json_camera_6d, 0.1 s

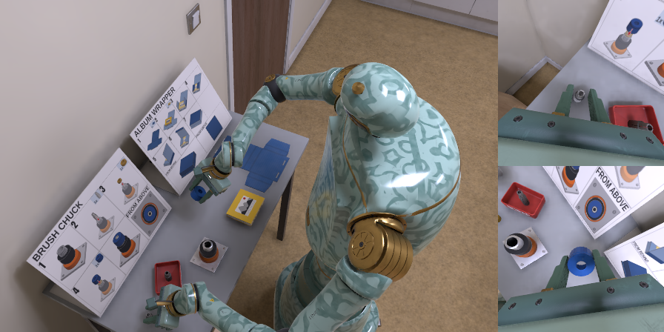R -164 89 1422, -55 59 59, -62 -76 18, 43. L -289 430 1279, -71 40 58, 3 -80 59, 28. Base. Camera 2137, 1 -60 -80
{"right": {"position": [-0.164, 0.089, 1.422], "rotation": [-0.556, 0.268, -0.787, -0.624, -0.760, 0.182], "gripper": 0.043}, "left": {"position": [-0.289, 0.430, 1.279], "rotation": [-0.705, -0.437, -0.559, 0.028, -0.804, 0.593], "gripper": 0.028}, "base": [0.000, 0.000, 0.000]}

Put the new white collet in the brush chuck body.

{"right": {"position": [-0.164, 0.089, 1.422], "rotation": [-0.555, 0.268, -0.787, -0.624, -0.760, 0.182], "gripper": 0.033}, "left": {"position": [-0.290, 0.432, 1.282], "rotation": [-0.705, -0.436, -0.559, 0.027, -0.805, 0.593], "gripper": 0.028}, "base": [0.000, 0.000, 0.000]}
